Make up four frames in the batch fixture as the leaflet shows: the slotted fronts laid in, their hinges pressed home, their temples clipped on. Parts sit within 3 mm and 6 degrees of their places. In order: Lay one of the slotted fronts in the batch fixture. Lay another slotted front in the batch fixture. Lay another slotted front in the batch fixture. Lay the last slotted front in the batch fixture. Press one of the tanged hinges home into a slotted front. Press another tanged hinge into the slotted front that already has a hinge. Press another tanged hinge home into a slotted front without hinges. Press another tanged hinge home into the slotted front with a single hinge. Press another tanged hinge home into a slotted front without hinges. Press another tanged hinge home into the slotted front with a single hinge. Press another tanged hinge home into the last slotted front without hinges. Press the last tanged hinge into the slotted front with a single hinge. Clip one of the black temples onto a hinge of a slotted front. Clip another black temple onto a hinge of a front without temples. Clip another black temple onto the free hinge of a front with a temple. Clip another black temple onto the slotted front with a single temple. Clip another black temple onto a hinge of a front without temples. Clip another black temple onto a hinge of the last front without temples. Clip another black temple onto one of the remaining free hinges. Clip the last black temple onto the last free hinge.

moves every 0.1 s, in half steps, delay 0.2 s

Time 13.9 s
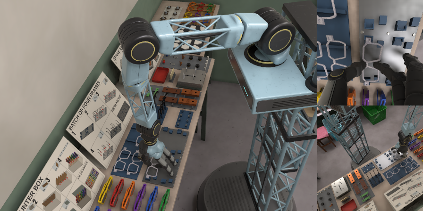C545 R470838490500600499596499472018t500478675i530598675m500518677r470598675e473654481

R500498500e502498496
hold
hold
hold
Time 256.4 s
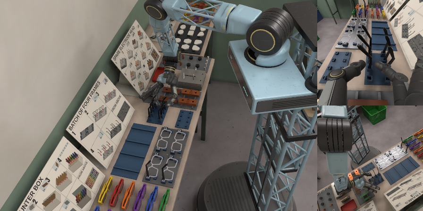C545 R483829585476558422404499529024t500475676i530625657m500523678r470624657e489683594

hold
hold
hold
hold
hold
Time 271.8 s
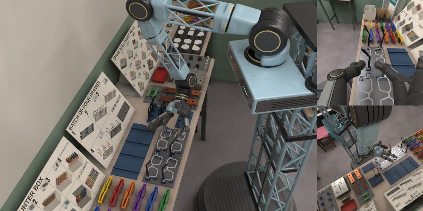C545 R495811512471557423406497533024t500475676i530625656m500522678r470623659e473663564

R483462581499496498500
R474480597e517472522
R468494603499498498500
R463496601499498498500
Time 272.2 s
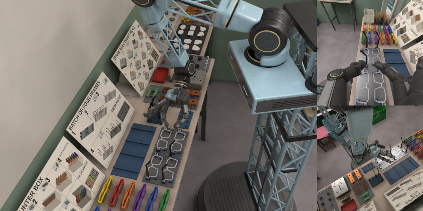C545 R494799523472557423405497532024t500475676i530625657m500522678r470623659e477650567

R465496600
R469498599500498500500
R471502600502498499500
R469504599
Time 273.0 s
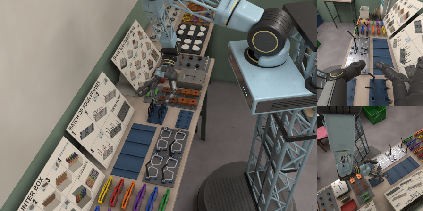C545 R482798564476557422404499529024t500475676i530625657m500522678r470623659e483651579

R467506596
R468518591
R475534575
R487552552
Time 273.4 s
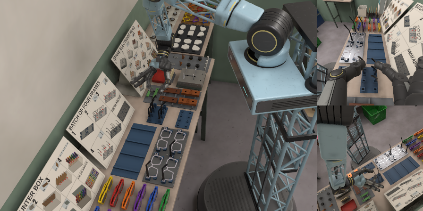C545 R475799584477557422404500528024t500475676i530625657m500522678r470623659e485656585

R495564525
R498570504
R499564496
R499556493
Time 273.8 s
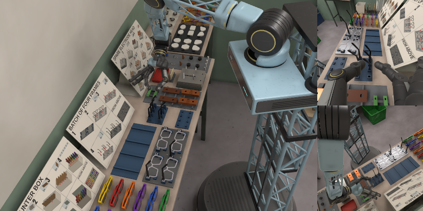C545 R472808595477557421404500528024t500475676i530625657m500522678r470623659e487669591

R499546496
R499538496e505528506
R500530497e507520508
R499522498
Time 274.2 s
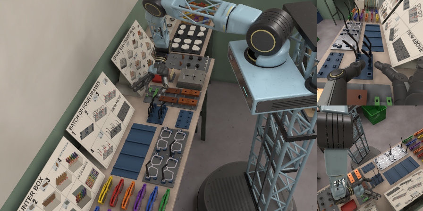C545 R471820594476557421404499528024t500475676i530625657m500522678r470623659e488679593

R502518499
hold
hold
hold
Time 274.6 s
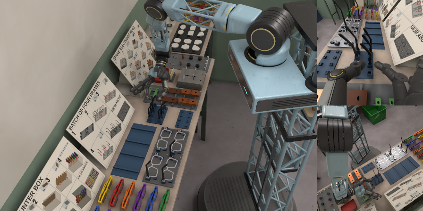C545 R471825594476557422404499529024t500475676i530625657m500522678r470623659e489683594

hold
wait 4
R497502497
R496504493
R497506487
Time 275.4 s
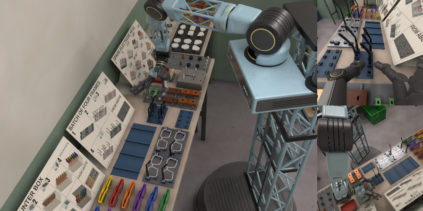C545 R471825594476557422404499529024t500475676i530625657m500522678r470623659e489683594

R495510483
R496512480
R494514478
R494512481
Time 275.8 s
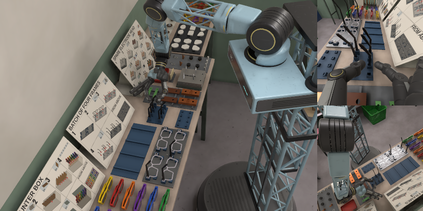C545 R470826592476557422404499529024t500475676i530625657m500522678r470623659e488684593

R494512484
R496510490
R499506493
R500502497
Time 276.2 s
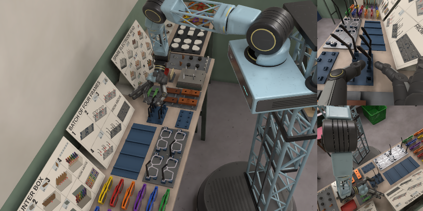C545 R469829588476557422404499529024t500475676i530625657m500522678r470623659e487685591

hold
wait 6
R503500500t500501500m500499500r500502498
R504500499t500504499i500497502m500495499r500501499
Rt500501500i500499500m500499500r500502498
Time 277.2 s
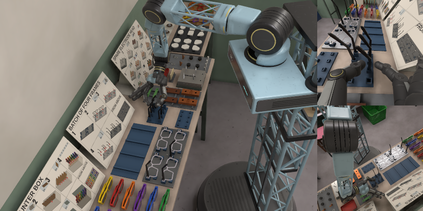C545 R469830587476557422404499529024t500475676i530625657m500522678r470623659e487686591

Rt500504500m500496500
Rt500504500m500496500
Rm500496500
Rt500505500i500501500m500496500
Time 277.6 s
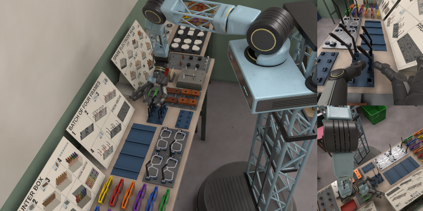C545 R469830587476557422404499529020t500477676i530623658m500520678r470622660e487686591

R502500499t500504500m500496500
Rt500504500m500496500
Rt500504500m500496500
Rt500504500m500496500
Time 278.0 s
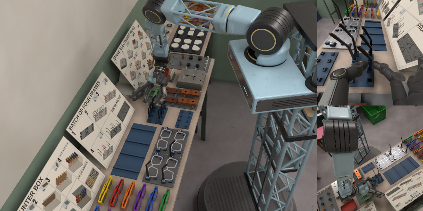C545 R469830587476557422404499529010t500482676i530626656m500515678r470622660e487686591

Rt500501499m500498499
Rt500503498i500498502m500493497r500501499
Rt500506497i500493506m500489495r500496503
Ri500492507r500492506
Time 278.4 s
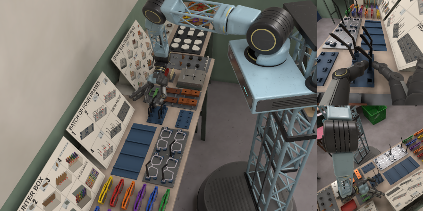C545 R470830587476557422404499529006t500485676i530625657m500513678r470622660e487686591

Ri500492507r500491507
Ri500492506r500495504
Ri500491506r500498501
Ri500493505r500499500
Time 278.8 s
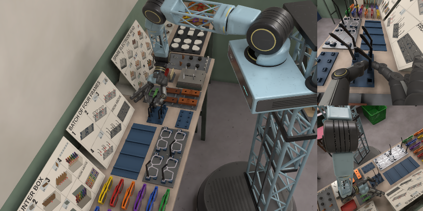C545 R470830587476557422404499529004t500485675i530618663m500512677r470611668e487686591

Ri500492505
Ri500492505r500495503
Ri500495503r500493504
Ri500496502r500493504
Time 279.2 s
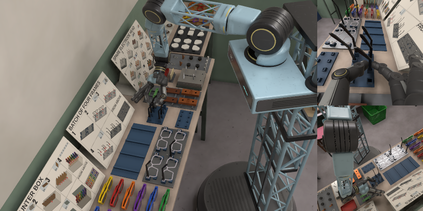C545 R470830587476557422404499529004t500485675i530609669m500512677r470608670e487686591

hold
Ri500497501r500496502
R500496500t500509497i500497501m500487494
R500492500i500496502m500486494r500497501
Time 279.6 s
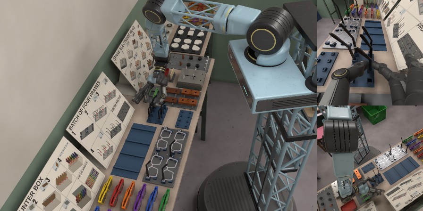C545 R470830587476557422404499529004t500485675i530602673m500512677r470601674e487686591

R500484500i500495502m500485494r500498501
R498478501i500495502r500498501
R498470501r500497501
R500464500
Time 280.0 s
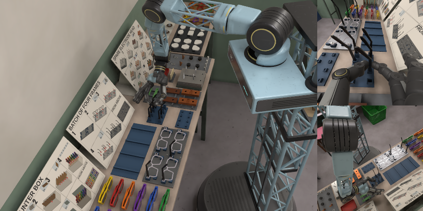C545 R470828587476558422404499529003t500485675i530597675m500512677r470598675e487684591

R502456499
R502450499
R500444500
R499438498
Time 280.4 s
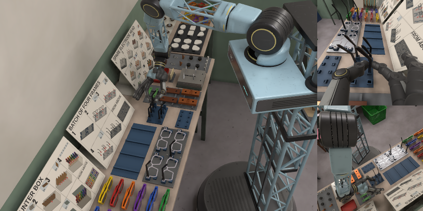C545 R470820587476558422404499529003t500485675i530595676m500512678r470595676e486678590

R500430500e501434492
R504422499e503428492
R506414498
R502408493
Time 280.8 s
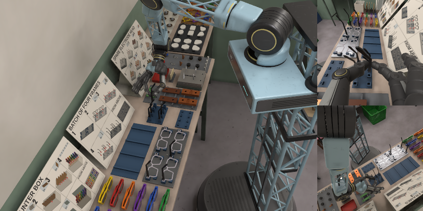C545 R470807587476558422404499529003t500485675i530595676m500512678r470595676e485666588

R502422469
R506454434
R508482406
R506494394
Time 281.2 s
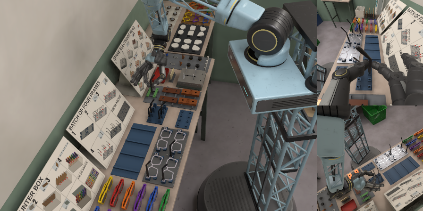C545 R470791583475558422404499529003t500485675i530595676m500512678r470595676e485650584

R507498396499500498500
R508498397
R508498397
R507500398500502500500e489478460
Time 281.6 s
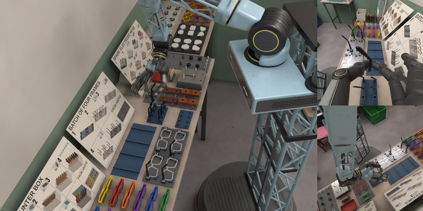C545 R472790563476558422404499530003t500485675i530595676m500512678r470595676e482644574

R507500398e490482461
R505502400e489486457
R505502397499500498500e486488451
R504498395500502497500
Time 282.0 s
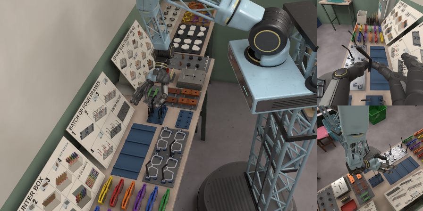C545 R473790542475558422405499531003t500485675i530595676m500512677r470595676e479639565

R507500398
R508512406
R507532420
R504552441
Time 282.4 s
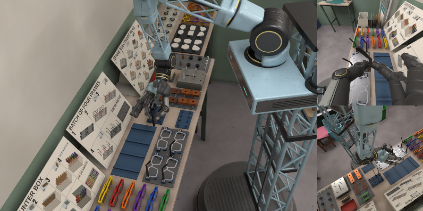C545 R474790522475558423405500531003t500485675i530595676m500512677r470595676e477637555

R501566462
R498572480
R499570490
R499562496
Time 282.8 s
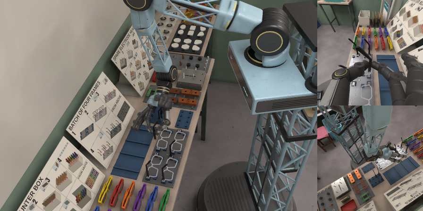C545 R475801511475558422405501531003t500485675i530595676m500512677r470595676e473646551

R500554500
R500546500
R500538500
R502530499
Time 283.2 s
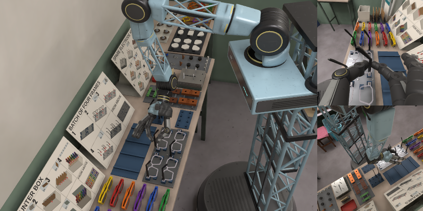C545 R474813510475558422405501531003t500485675i530595676m500512677r470595676e470659552

R503524497
R503518497
R500512497
hold
